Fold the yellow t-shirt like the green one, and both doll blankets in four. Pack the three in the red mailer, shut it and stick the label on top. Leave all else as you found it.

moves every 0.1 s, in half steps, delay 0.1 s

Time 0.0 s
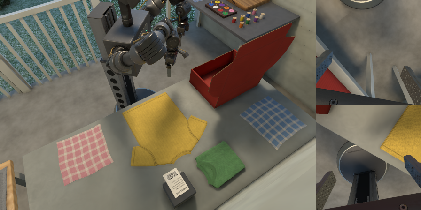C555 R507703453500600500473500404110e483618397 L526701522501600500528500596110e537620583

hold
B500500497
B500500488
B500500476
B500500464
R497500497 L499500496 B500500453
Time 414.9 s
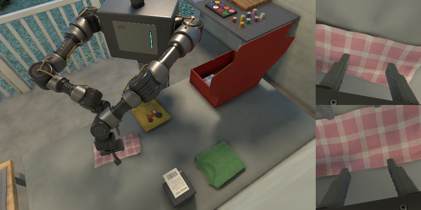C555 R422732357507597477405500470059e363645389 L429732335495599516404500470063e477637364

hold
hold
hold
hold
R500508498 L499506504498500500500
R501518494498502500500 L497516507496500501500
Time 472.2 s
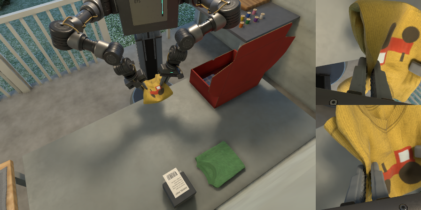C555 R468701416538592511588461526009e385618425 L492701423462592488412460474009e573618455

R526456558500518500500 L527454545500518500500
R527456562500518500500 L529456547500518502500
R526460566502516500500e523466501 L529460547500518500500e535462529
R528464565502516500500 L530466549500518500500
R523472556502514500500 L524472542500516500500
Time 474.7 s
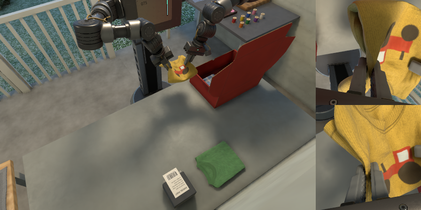C555 R506686439538592512588460528009e423606406 L530686446462592488412461473008e603606487

B515501580
B515501579
B515501578
R500498502 B514501572
B512501567
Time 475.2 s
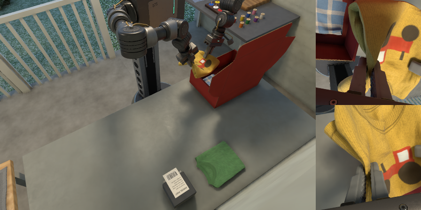C555 R538686446532592522576461551009e467606391 L558686460468592478424461449008e617606520

B511501559
B509501547
R496498499500498498500 B507501536
B505500524
L495498497 B503500513
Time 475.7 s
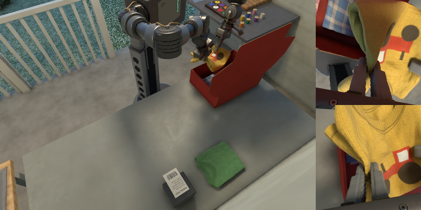C555 R556686456528592528565461565009e499606389 L574686473472592472435460436008e621606545

hold
R498500499500500500500
hold
hold
hold
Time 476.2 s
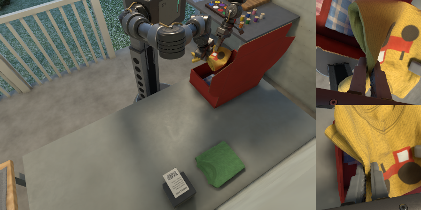C555 R557686456528592528564461565009e503606389 L574686474473592472435461435008e621606547

hold
hold
hold
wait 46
R514500499500502500500 L516500496500502500500
R532500497500504500500 L536500494500504500500
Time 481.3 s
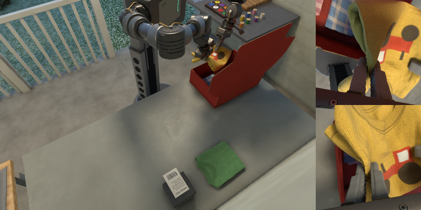C555 R557686456528592528565461565009e503606389 L575686474473592472435461435008e621606547

R552504496500508500500 L557504491500506502500
R565506495500510498500 L571508488500510502500
R567510495500510498500 L575512487500510500500
R562514494500512498500 L571514488500510498500
R554516494500512498500 L561516488500510500500
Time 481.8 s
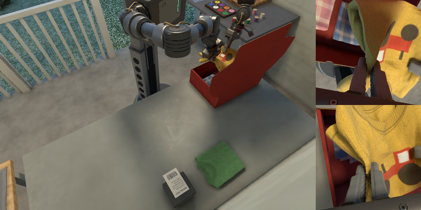C555 R569687455529592526569461561009e509608393 L588687471470592474431460439008e622608549

R550518495500512498500 L557518489500512500500
R547520497500512498500 L551522490500512500500
R543524498500512498500 L549526489500510500500
R537532500500510500500 L543532490500510500500
R533540499500510500500e527522520 L539540491500510500500
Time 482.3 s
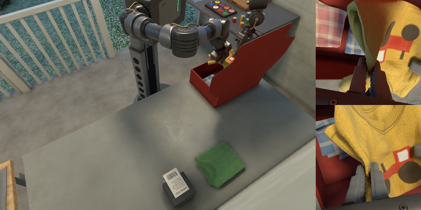C555 R582692454532592523575460553009e516613397 L602692468467592477425460447008e622610546

R529552499500510498500 L533552492500510498500
R523562501500510498500 L527562494500508498500
R515566501 L516568498
R506566501500504500500 L508566498498502500500
R499566502 L500566502498502500500e500538490
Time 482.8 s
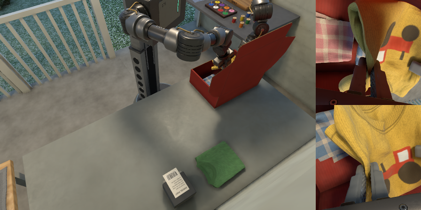C555 R589706454534592520578461548009e522621401 L610706467466592480421461452008e621618539

R495564505 L497564505
R495552505 L495554505
R497540503 L497540505
R499522502 L499522504
hold
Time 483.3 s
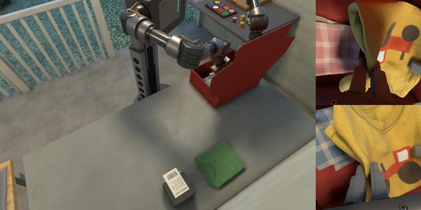C555 R588720455534592520579461547009e524632402 L610720467466592480421460453008e621627538

hold
L498498500
hold
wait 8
R499504502 L499504502
R499508502 L499508502
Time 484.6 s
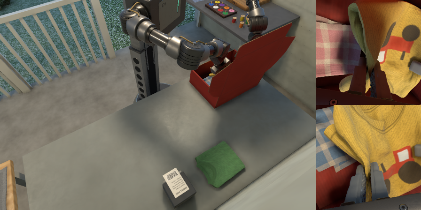C555 R588721455534592520579461547009e524633402 L610721468466592480421460453008e621628538

R497512505 L497512503
R499512502 L499512502
R499512502 L499512502
R499510502 L499512502
R499512502 L499512502
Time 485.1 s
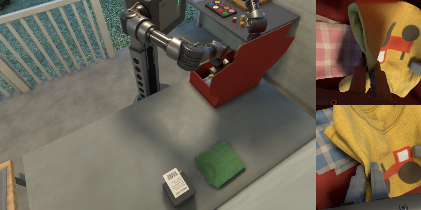C555 R588724456534592520579461547009e524635402 L609724468466592480421460453008e622629538

R499512502 L499512502
R498512500 L499512502
R498512500 L499512502502502500500
R498512500 L500512502
R499512502 L500512500
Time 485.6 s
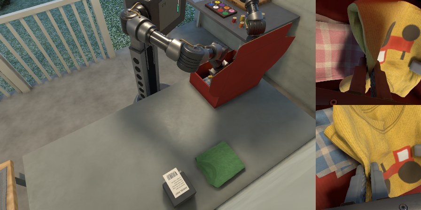C555 R588727456534592520579461547009e524637402 L609727469466592480421460454008e621631538

R500512502e503502503 L498512500
R500512502 L498512500
R500510500 L500512502
R498512500 L500512502
R500512500 L500512500
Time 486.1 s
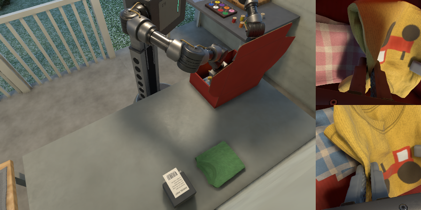C555 R588730457534592520579461547009e524639403 L609730469466592481421461454008e621633536

R500512500 L500512500
R500512498 L500512500
R500512498 L500512500
R500512498 L500512498
R501510498 L500510498
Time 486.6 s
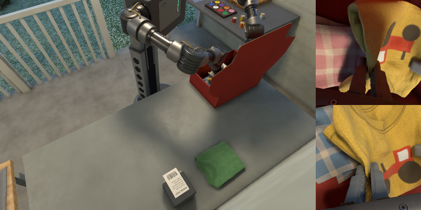C555 R588733456534592520579461547009e524641404 L609733469466592481421461454008e621636536

R501512498 L501510498
R501512498 L501512498
R501512498 L501512496
R503510495 L501510496
R503510495 L503510495
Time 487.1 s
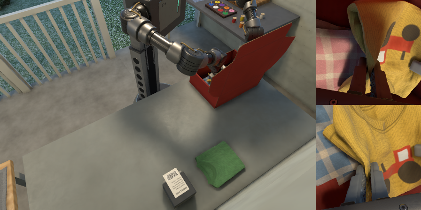C555 R588736456534592520579461547009e524644404 L609736468465592481421460454008e620638535

R503510495 L503510495
R501510496 L503512495
R501510496 L503512495
R501512496 L501512498
R501512498 L500510498
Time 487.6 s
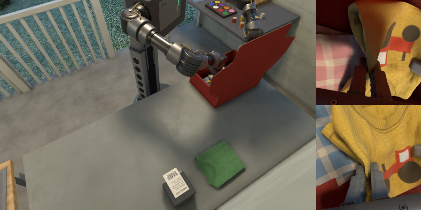C555 R589739454534592520579461547009e524645404 L610739467466592481421461454008e619640533

R501512498 L501510498
R501510498 L501512496
R501512498 L501512498
R501512498 L501512498
R501512498 L501512498
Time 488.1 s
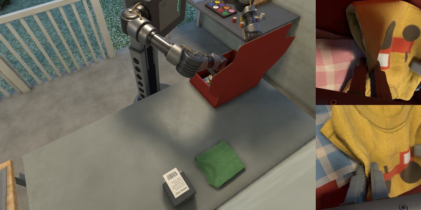C555 R589742454534592520579461547009e524648405 L610742466466592481421460454008e618642531

R500510498 L500512498
R500506500
hold
hold
hold
R500500500500502500504 L502500500500500498505
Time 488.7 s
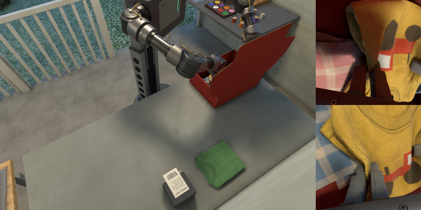C555 R589744453534592520579461547009e524649405 L610744466466592481421461454008e617644530

R498502499499502502515 L502500501501500496515
R495502497497500505504 L505500503503500495506
R495500497496500507500 L505500503504500493509
R493498497496500509497 L507500503504500493500
R493500496496500509518 L505500505504500491518
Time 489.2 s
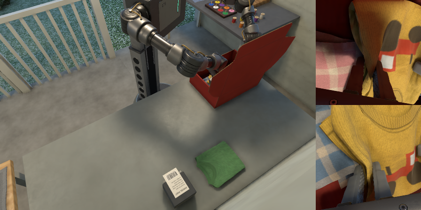C555 R588744453531593518581464547014e525648406 L611744466470594482419465453015e617643530

R492500494496500507500 L508500506506500490500
R490500494494500508524 L507500504506500490513
R488500494494500510500 L509500504506500492500
R488500493494500510510 L512500507504500491510
R488498493494500510500 L514498509506500490500
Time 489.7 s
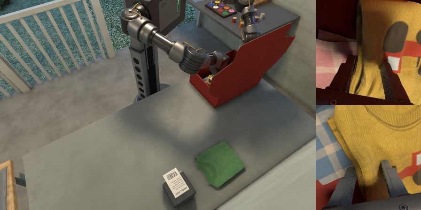C555 R586744452524596514583473549048e528646408 L613744468476596487417473451049e616641528

R488498494494500510508 L512498507506500490508
R488496494494500510500 L509498504506500490500
R491492496496500509500 L507492504504500491500
R495470497496500507500 L503470503504500493500
R498448500497500505500e506454501 L502446501
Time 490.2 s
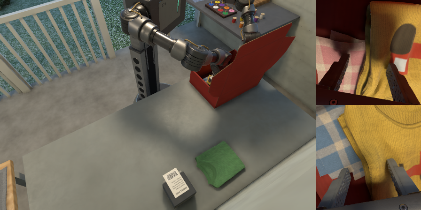C555 R583743450516598510585481550059e530644411 L616743469484598491415482450060e616639526

R500434502e506444499 L500432500501500498500
R496432501e501446494 L499430502
R497432503500500502500e498452492 L499432504
R493434504 L499434506
R491436506 L498436511e504446518
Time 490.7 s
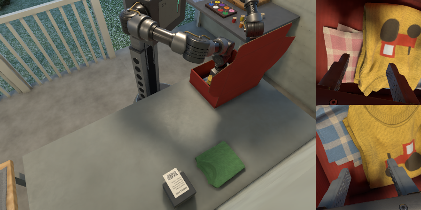C555 R583727450514599509585483550059e531632410 L616727470486599492415484450060e617627529

R490434509 L497434513e505446521
R486434509 L498436517e506452525
R484438510 L498438519e503456524
R488450509 L500448516
R489462507 L499462515
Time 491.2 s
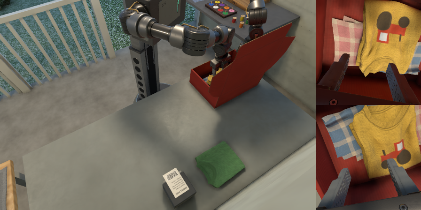C555 R580711453514599509585483550059e529621408 L616711473486599492415484450060e619615534

R495480503 L499480506
hold
hold
R500500500
hold
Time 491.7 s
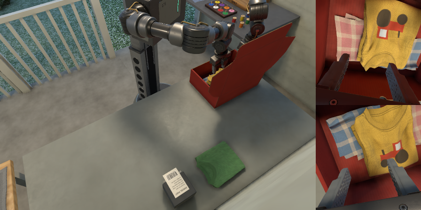C555 R579707453514599509585484550059e528617408 L616707475486599492415484450060e619611537

R496496501500496498500 L497498505500502500500
R489494498498490499500 L493494512498506499500
R481488496497480497503 L488488519496512499503
R470482495497470497500 L484482526493518497500
R466478494497466495496 L483478531491520498496
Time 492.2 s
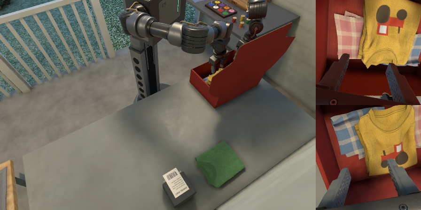C555 R576706453515599509580483558062e526616407 L614706477486599491412484455060e620610539

R466478494497464495500 L481478533491522498500
R466480494497464495494 L481480533491522498491
R468480493495462495500 L483480531491522498500
R470482493495462495500 L483482531491522498500
R472484492497462495500 L482482529491522498500
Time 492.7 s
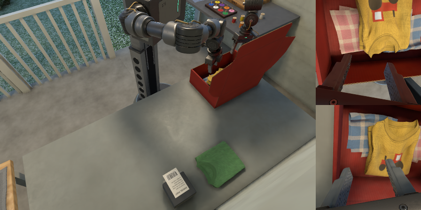C555 R568700451517598510557482581054e520611401 L610701485486598486405483474054e622606550

R472486492497464497497 L484484528491522498497
R473488492497464497500 L486486526493520497500
R477488491495464495500e478482487 L485488524493520497500
R479490490497464495500e479484488 L487492522491522498500
R481492490497464495500 L487494522491522498500
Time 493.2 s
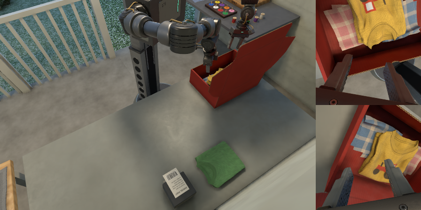C555 R562697449518598512528484595051e514608397 L606697492486597482401484493051e623603560

R479494490497464495500 L487494522491522498500
R482494492495464495503 L487492522491522498503
R481494490495464495500 L488492521491522498500
R483494490497462495497 L488492519491522498497
R483494490497462495500 L488494519491522498500
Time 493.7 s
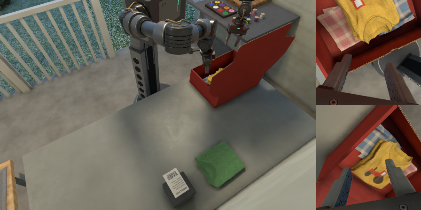C555 R557696446518597514496487599054e509606393 L603696497484596477402487513054e623603568

R483494490497464495500 L490494517491522498500
R483494490495464495500 L490494517493522497500e498494525
R486494491495464495500 L490494517493520497500e497494523
R486496491497464495500 L488496519491520498500e499500529
R487496489497464497500 L490496517491522498500
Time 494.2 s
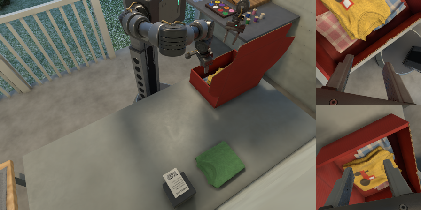C555 R553694444518597516464491593048e504605390 L600694501482595474406490532048e623602575

R488496491497464497503 L489496515491522498500
R489496490495462495500 L491496512491522496503
R489498488497462495500e485492495 L491496514491522498500
R491498488497464495494 L493496512491522498497
R493498489497464495500 L493498512491522498500
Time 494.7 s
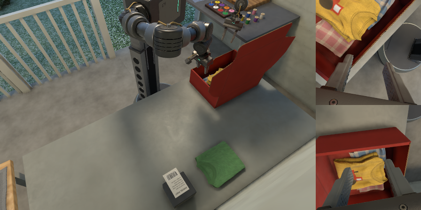C555 R550693441516597519436496577051e499604388 L598693505478593471413496550051e623604582

R496498491497468495500 L494498510493518497500
R496500491497474497500 L496500507495516497500
R499500494498484499500 L497500503496510499500
R499500496
hold
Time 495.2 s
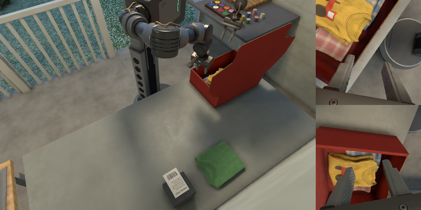C555 R549693439515597520421500561045e497604386 L597693507476592469421500561045e623605586

R500500500500500500500
hold
L500498500
R498492500e500492500 L500492500e499488496
R498480500e500480500 L500480500e499476496
R500466500e500466500 L500466500e500464498
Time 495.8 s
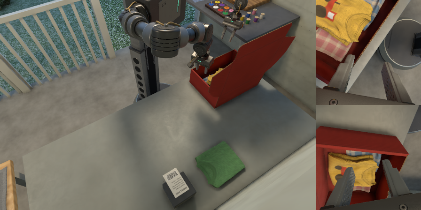C555 R549692439515597520421500561045e497603386 L597692507476592469421500561045e623604586

R500456500e500456500 L498456500e500456500
R500444500e498446500 L500444500e498448500
R500440500e496444501 L500440500e498444500
R500444500e498448500 L500444500e498448500
R498450500e500452500 L499450502e500452500
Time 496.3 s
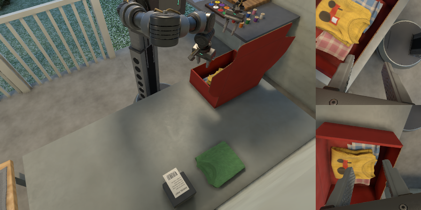C555 R549680439515597520421500561045e497592387 L597679507476592469421500561045e622593586

R500450500e500450500 L500452500e500452500
R500452500e500452500 L500454500e500452498
R500456500e500454500 L500456500e500454498
R500456500e500456500 L498454500e500456500
R500454500e500454500 L500454500e500456500
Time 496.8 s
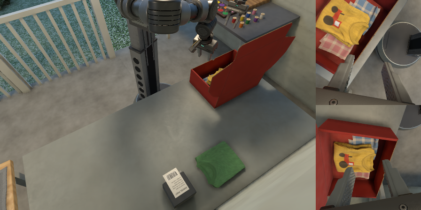C555 R549668439515597520421500561045e496580387 L597668507476592469421500561045e622581586

R500454500e500454500 L500454500e500454500
R499456502e500456500 L500458500e501456498
R499462502e502460500 L500460500e501458498
R500470500e504466499 L500470500e503464495
R500484500 L500484500e503482497
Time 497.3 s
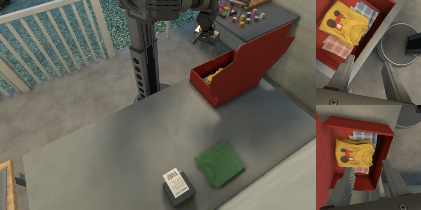C555 R549657439515597520421500561045e497569387 L597657507476592469421500561045e622570586

Le501494498
R500500500
hold
hold
hold
hold
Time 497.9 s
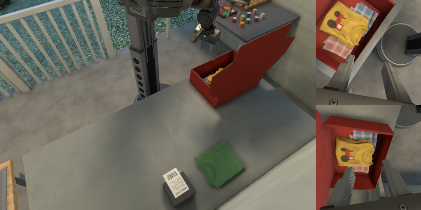C555 R549656439515597519421500561045e497566386 L597656507476592469421500561045e623567586

B500500497
B500500491
B499500483
B499500477
R495500497 B499500471
L498498499 B499500465
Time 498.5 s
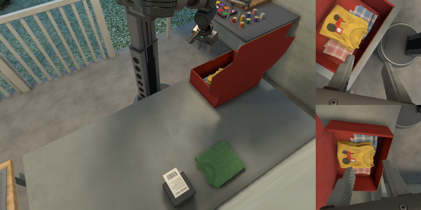C555 R546656437515597519424500564045e491566386 L596656502475592470423500564045e625567580

B498500459
B498500454
B498500449
L498498499 B498500443
B498500439
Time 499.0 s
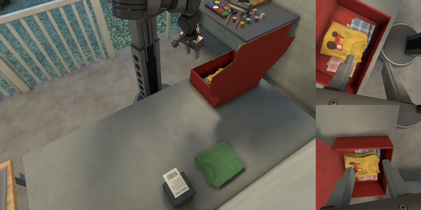C555 R530656428518597516434500576045e468566386 L590656485470592474434500575045e630567557

B497500434
B497500430
R498498500 B497500427
B497500423
L498500500 B497500421
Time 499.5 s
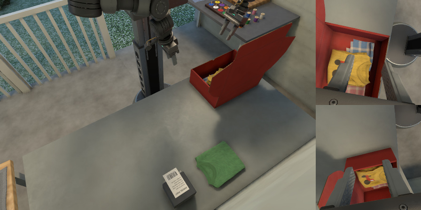C555 R502656420522597511455500589045e432566395 L574656460465592482454500589045e631567521

R498500500 B497500417
B497500416
B496500414
B496500413
B496500412
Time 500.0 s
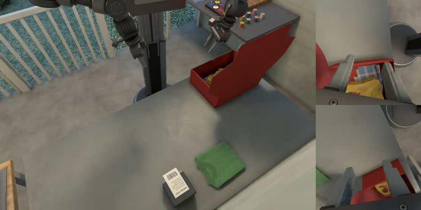C555 R467656419524597504483500599045e393566416 L548656436461592494483500599045e621567477

B497500411
L500500500500502500500 B497500411
B496500412
L500500500 B496500413
B497500415
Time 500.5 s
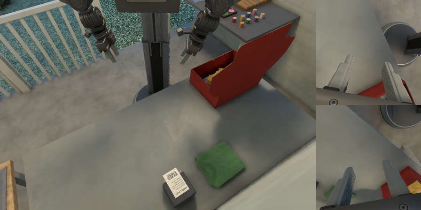C555 R431656430524597497516500599045e360566451 L513656420461592507516500599045e595567436

B497500416
B496500420
B496500421
B497500425
B497500428
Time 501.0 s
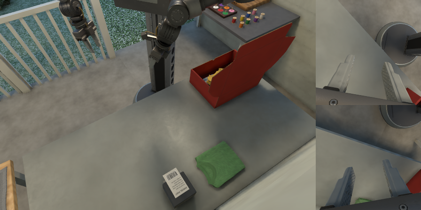C555 R403656450522597489544500590045e341566491 L478656417465592518545500589045e561567407

B497500433
B498500438
B498500442
B498500446
L502500500 B498500452
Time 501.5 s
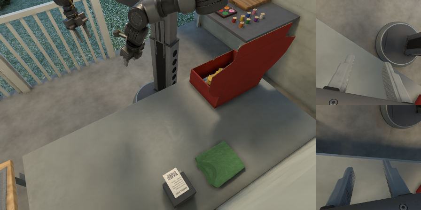C555 R385656472519597484565500576045e335566527 L450656421470592526565500576045e528567392

R502500500 B498500457
B498500464
B498500469
L504500499500498500500 B499500475
R501498498 B499500481
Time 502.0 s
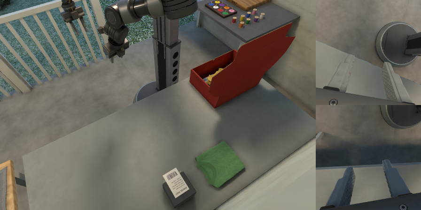C555 R377656487516597482575500566045e335566549 L434656428474592530576500565045e506567387

B500500488
R501500498
B494500499
B481500500
B465500500
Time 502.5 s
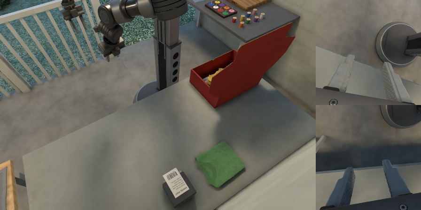C555 R375656491516597481578500563045e337566555 L430656430476592531578499563045e501567386

B453500499
L515492513 B447500498
B448500498
B454500499
R492504494 B467500499
